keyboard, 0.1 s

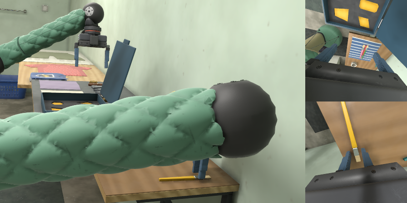R 191 452 980, 0 100 0, -31 0 95, 32. L -228 224 1416, 7 98 -20, 94 0 33, 110. Camera 476, 3 24 97, 99 -11 0

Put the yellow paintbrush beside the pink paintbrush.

R> f2
